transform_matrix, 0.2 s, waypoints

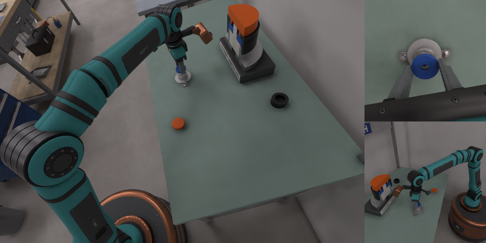R 653 522 68, 0 0 -100, -1 100 0, 47. Base. Camera 530 -109 635, 4 53 -84, 91 -36 -19
matrix: -1.000 -0.008 -0.004 0.653 -0.008 1.000 -0.002 0.522 0.004 -0.002 -1.000 0.068; gripper: 0.047
base: 0.000 0.000 0.000

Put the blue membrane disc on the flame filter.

matrix: -1.000 -0.008 0.001 0.652 -0.008 1.000 0.000 0.521 -0.001 0.000 -1.000 0.064; gripper: 0.040
base: 0.001 0.000 0.000
